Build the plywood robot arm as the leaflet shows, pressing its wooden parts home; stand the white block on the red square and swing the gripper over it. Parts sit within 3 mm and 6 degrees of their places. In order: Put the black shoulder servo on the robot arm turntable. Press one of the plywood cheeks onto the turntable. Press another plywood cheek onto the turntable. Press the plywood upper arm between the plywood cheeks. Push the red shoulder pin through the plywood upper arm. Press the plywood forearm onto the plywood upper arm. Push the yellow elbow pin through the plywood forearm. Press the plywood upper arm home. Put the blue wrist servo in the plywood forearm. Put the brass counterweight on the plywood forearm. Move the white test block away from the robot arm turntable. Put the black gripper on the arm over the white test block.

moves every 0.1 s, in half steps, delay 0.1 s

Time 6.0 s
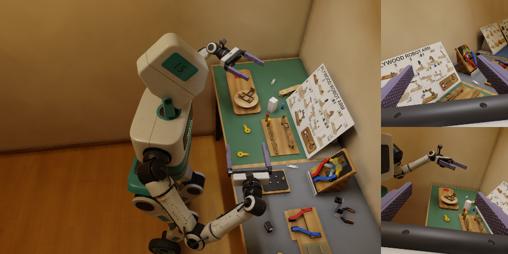C551 R544765438500507600600496501128e493814365 L570773555576507435435498424128e457810589

hold
R509512489491498499500 L503502495509500494500
R521532470475496499460 L509504489521500485500
R533552450460492496460 L519508481534500476500
R541566434450488497460e535420466 L523510474546500467500
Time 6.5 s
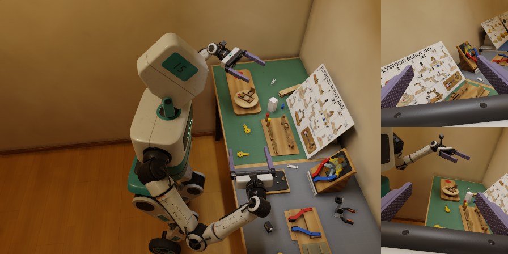C551 R547770433497520598600496504128e495811363 L571773553577508436436512424128e458810589

R543572423448486496500e527404456 L524512473554500463500
R543574416451486496460e515404457 L523512470555502464500
R539574411454488495460e511412467 L523510470554502463500
R536574412457490494461e509422477 L523512470554502463500
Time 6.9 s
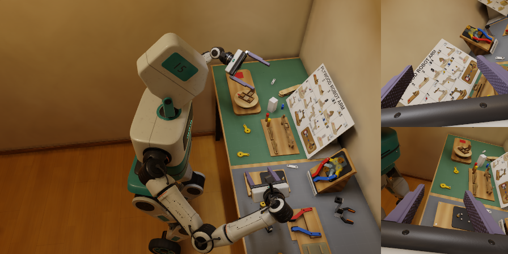C551 R556785416488554583599497517069e501792355 L577776547579512440445557439128e462811590

R534576415459490494500e508434486 L522512469554502463500
R533580420462488493500e509442494 L520510468554502463500
R533586424465488492500e510454499 L519512465554504463500
R533590431466488491500e513470506 L519514465554506463500
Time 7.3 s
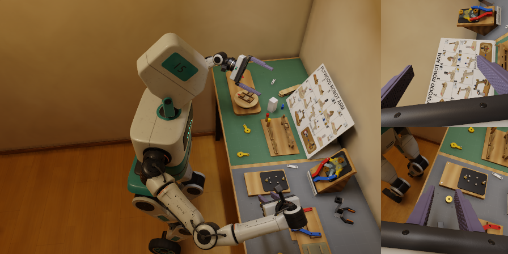C551 R564803397484576563596499527040e503777351 L582778540582513444466590472128e465811590

R531596439467488489500 L519516465554506463500
R531600446469488490500 L518516464554506463500
R524592458475490491500 L516516463554508463500e511486512
R516578474481494493500 L514518462554508463500e513482513
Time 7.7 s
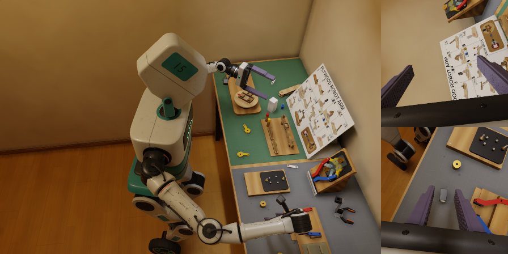C551 R570824384484589542593500536040e506774354 L586782531582513445494599514128e468810591

R508558486486496496500 L513522461551510463500e516482512
R504536498 L513522461551510463500e518482513
R501520503 L513522461552510462500
L510522457552512462500
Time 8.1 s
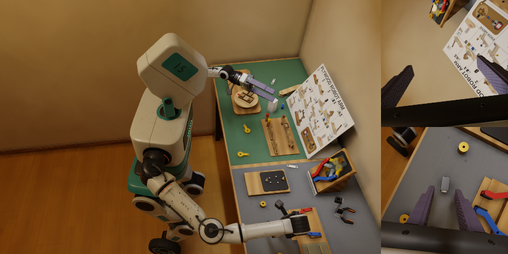C551 R572835382485593535592500539040e507777355 L589786523582511444524583551128e472805594

L509524459552512462500
L509526459552512462500
L507526458552512462500
L507528455550514461500
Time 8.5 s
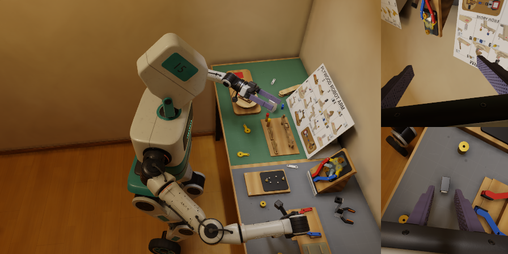C551 R572835382485593535592500538040e507778355 L592792513580510441549545574128e478801597

L505528454549514462500
L504528455548514461500
L501530456549516460500
L499530457549516460500
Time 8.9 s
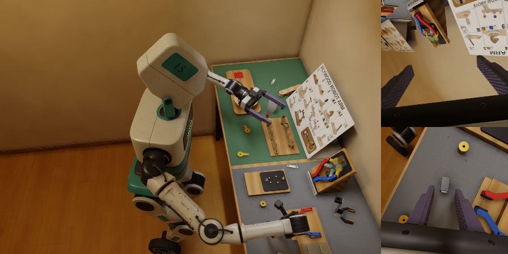C551 R572835382485593535592500538040e507778355 L593798503576510436565497576128e485800597

L498522468535512470500
L500510486515504488500
hold
hold
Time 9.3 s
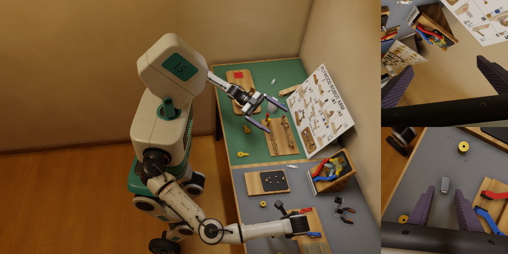C551 R572835382485593535592500538040e507778355 L593802497574510433566470569128e490799596

L498502499502502497500
L496512483519508481500
L493524465538514465500
L489528460545516457500
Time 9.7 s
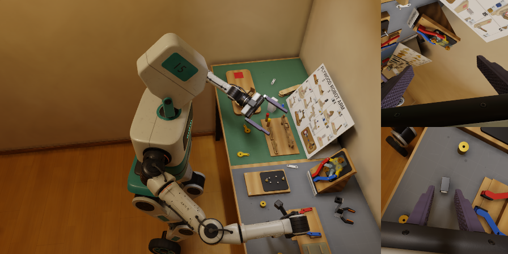C551 R572835382485593535592500538040e507778355 L592804495572510431565456562128e491799596

L485528463545516455500
L482528465545518455500
L477528465545520455500
L474528470543520454500
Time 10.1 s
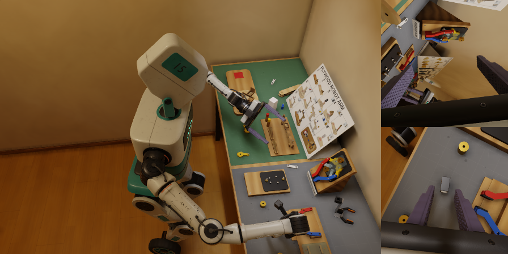C551 R572835382485593535592500538040e507778355 L589810486566511426549419532128e495799594

L470528472540520454500
L465526476538520453500
L463524480539520451500
L458526484538522450500
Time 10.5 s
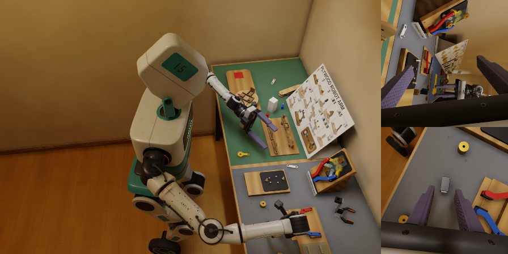C551 R572835382485593535592500538040e507778355 L582816480559512420517402497128e498798594

L456524487535524451500
L451526491535524451500
L447524495533524450500
L443522500530526448500
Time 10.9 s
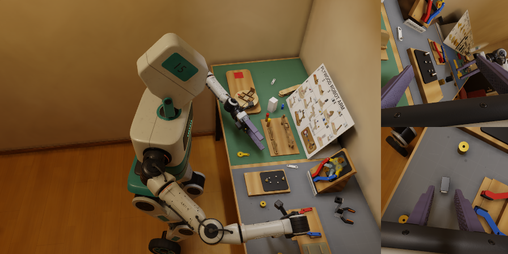C551 R572835382485593535592500538040e507778355 L571822478549515414476408470128e496797595

L440522503530528448500
L437522506527528449500
L437520510524528446500
L436520512522528445500
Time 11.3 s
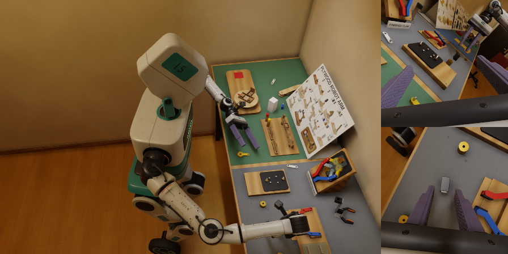C551 R572835382485593535592500538040e507778355 L558826479537517409436434461128e489796597

L436520512520528444500
L438520513516530444500
L439520514513530445500e462506500
L450516512510524454500e471502501
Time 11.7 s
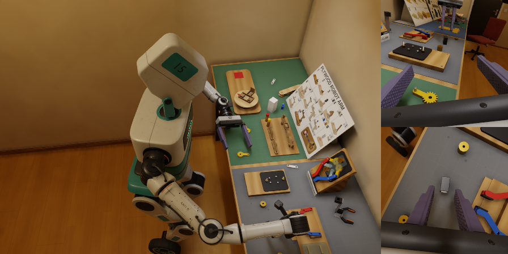C551 R572835382485593535592500538040e507778355 L544831482524517404408474472128e479797598

L463512510508518465500e475504499
L477508507505512477500e482506498
L486506503501506487500e491504499
L494502501501504494500e497500501
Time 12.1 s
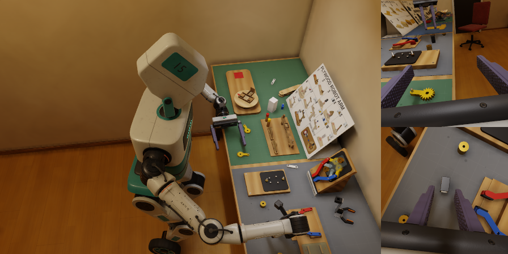C551 R572835382485593535592500538040e507778355 L536833484517517403401499483128e473798598

L497500501
hold
hold
R496520507
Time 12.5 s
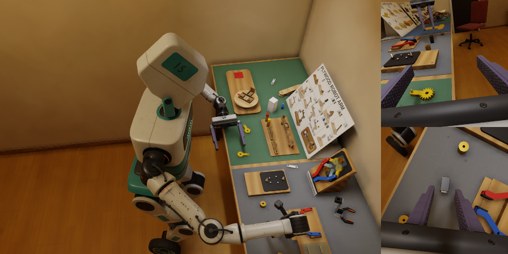C551 R572835382485593535592500538040e507778355 L536833484516518403401500484128e473798598

R493540515500498500500
R493546515
R493542515
R495532511
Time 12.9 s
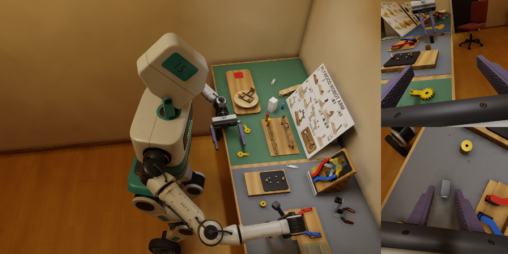C551 R570843384485593535592500539040e506781355 L536833484516518403401500484128e473798598

R497518508500500500460
R500508504
hold
hold
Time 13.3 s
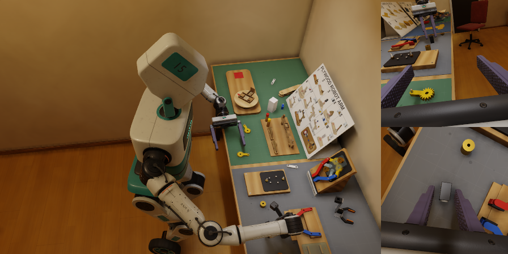C551 R570847386485593535592500539040e505783355 L536833484516518403401500484128e473798598

hold
hold
R500498500
R500490500
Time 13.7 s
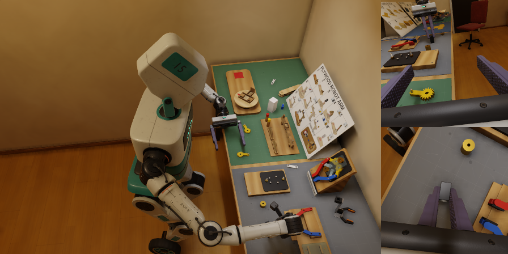C551 R570847386485593535592500539019e505783355 L536833484516518403401500484128e473798598

R500476500
R500458500
R501446503498504499500
R506440520490522501500
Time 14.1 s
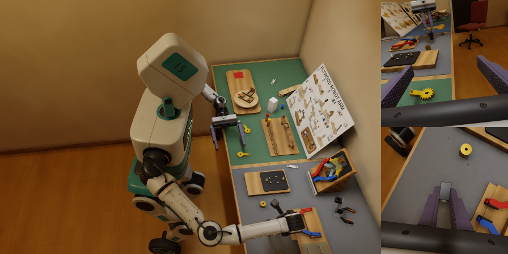C551 R570840386485593534592500539019e505781355 L536833484516518403401500484128e473798598

R514442539485540502500
R516452550481550500500
R516466554482556498500
R515476559485558498500
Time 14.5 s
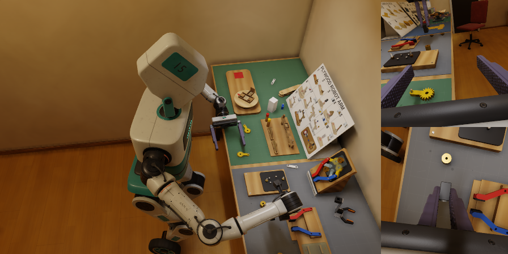C551 R573829395495597525600503508019e506776354 L536833484516518403401500484128e473798598

R514478561489560495500
R514482565491560495500
R512486568494560494500
R511488570495560492500
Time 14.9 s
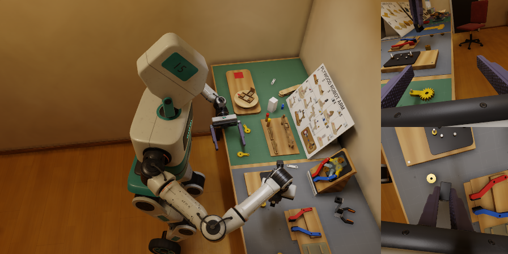C551 R576824409508598516593498463019e509774356 L536833484516518403401500484128e473798598

R508488571498560492500
R504488573502558489500
R501490574505558489500
R496492571506560490500
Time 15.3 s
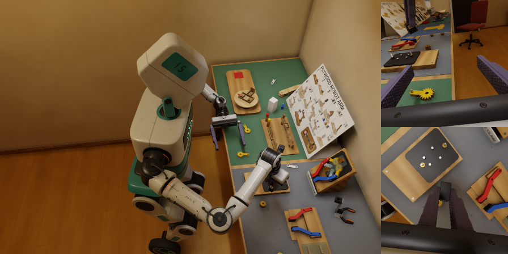C551 R577822425521597508567492427019e514773363 L536833484516518403401500484128e473798598

R494492567509560489500
R491490565512560489500
R485492562512558489500
R486494553511548490500
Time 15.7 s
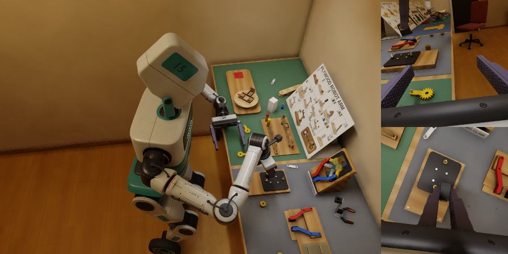C551 R575820439532595503527494404019e520774372 L536833484516518403401500484128e473798598

R489496540510538492500
R491496525508526495500
R493498515507514497500
R499498506503506499500
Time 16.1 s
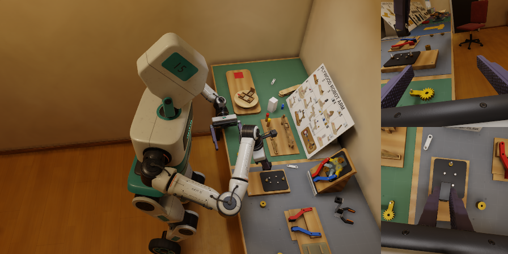C551 R573819447537593500502499400019e523775379 L536833484516518403401500484128e473798598

R499500502500502500500
hold
R500500500
B499500501
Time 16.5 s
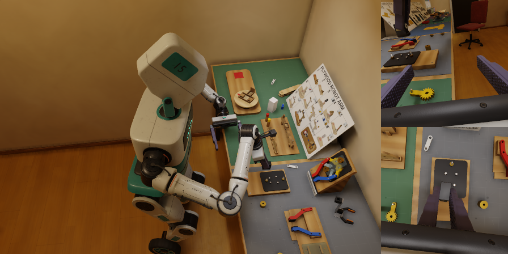C551 R573819448538593500500500400019e523775379 L536833484516518403401500484128e473798598

B495500509
B487500524
B479499541
R498498503 B472499554
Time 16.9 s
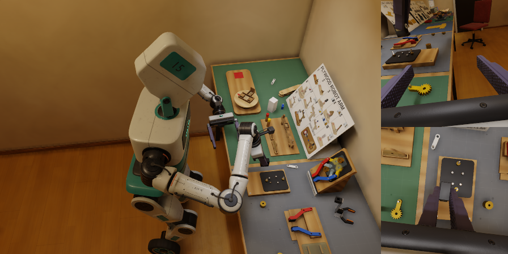C551 R570819454537593502505500400019e524775382 L532834488520518404402500479128e466798599

L499500502500498500500 B467498562
R499498502 B466498565
B468498562
R500500500 B472498554
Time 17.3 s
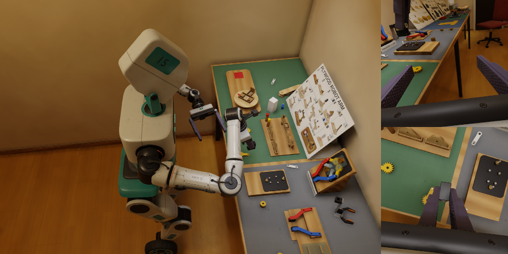C551 R557819479536593509524500403019e525775398 L512834505539518410408500460128e429798601

B478499542
B487500526
R501502498 B496500511
R504502498 B506500509
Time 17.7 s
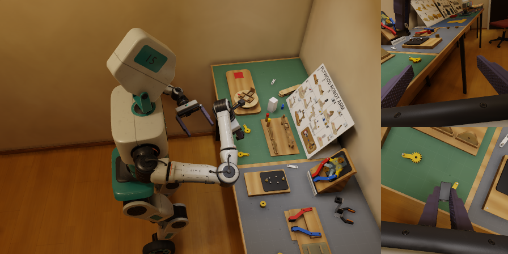C551 R546819492535593513535500406019e524775410 L499833513549517415413500450128e401798598

B516500520
B526501536
R501502503 B534502550
B541502559
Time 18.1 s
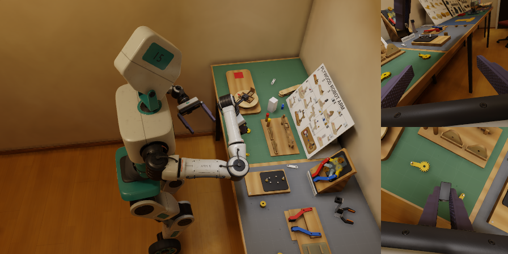C551 R553819503534593516542500409019e534775417 L504833520556518419418500443128e400798598

B545502566
R501500503 L500500500 B548503570
B548504571
R499500502 B547503568
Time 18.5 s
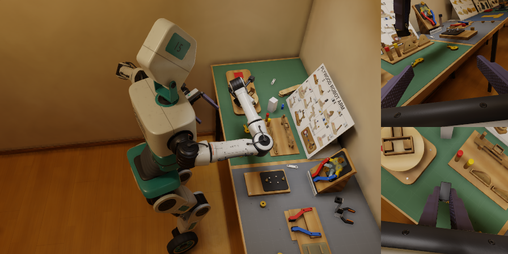C551 R563819535530593522560500420019e561775446 L512833541571518432431500428128e394798595

B543503563
B537502554
B529501543
R499498497 B521501531
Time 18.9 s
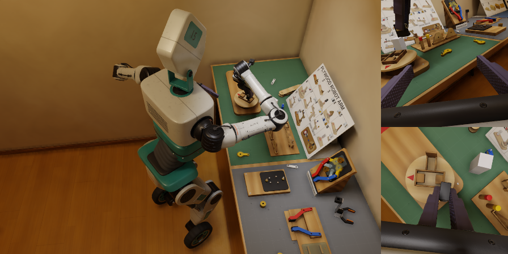C551 R567819564525593527573500432019e582775478 L515834561582518446445500416128e389798593

B511500516
R499498497 L501500498
R500498496
hold
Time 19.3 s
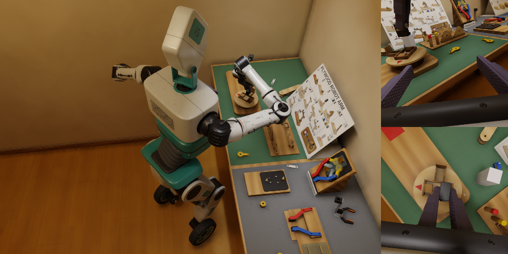C551 R567819570524593528576500435019e587775489 L516833565585518450449500414128e388798591

hold
hold
hold
R509504527
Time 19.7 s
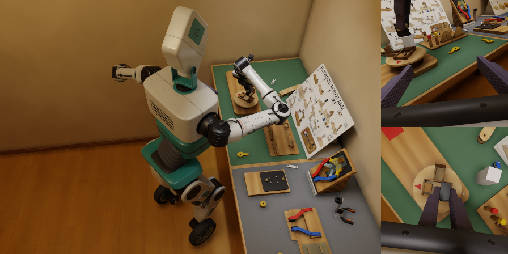C551 R567819570524593529576500435019e587775488 L516834565585518450449500414128e388798591

R520510552497500501500
R521520553
R517528541
R509532524
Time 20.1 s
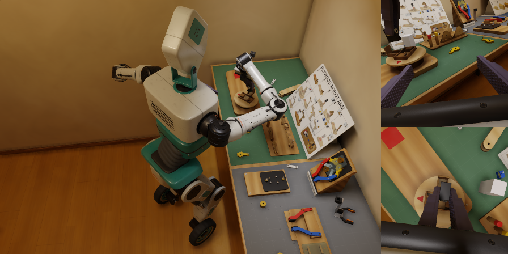C551 R571822580524593527576499435019e584775493 L516834565585518450449500414128e388798591

R502528508
R500518500
R500510500
hold
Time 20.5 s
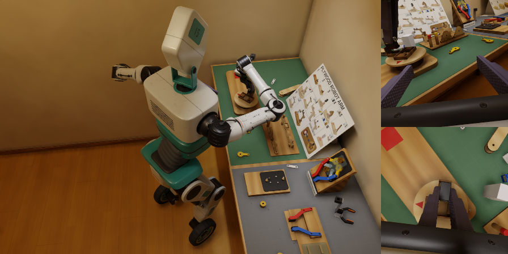C551 R571828581524593528576500435019e583778495 L516834565585518450449500414128e388798591

hold
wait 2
R502504501502500501500
R502510501
R503512502503500499500
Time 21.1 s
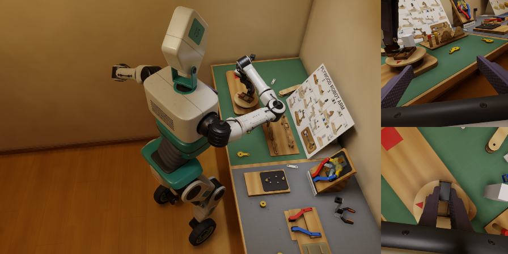C551 R571828582524593528576500435019e583778494 L516834565585518450449500414128e388798591

R503510502503500499500
R502508501
R500508500
R500508500
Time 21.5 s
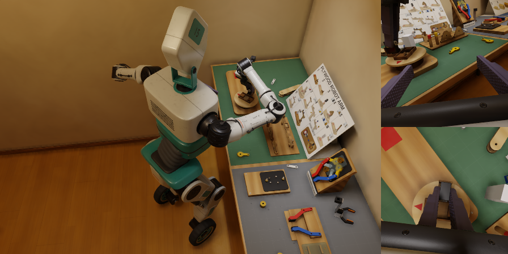C551 R572831582524593529576501435019e583780493 L516834565585518450449500414128e388798591

R500506500
R500504500
hold
hold
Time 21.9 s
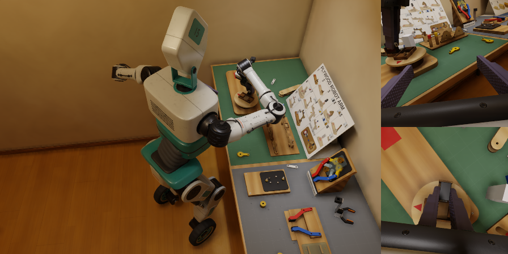C551 R572832582524593529576501435019e583780493 L516834565585518450449500414128e388798591

hold
R500504500
R500510500
R500510500
R500506500
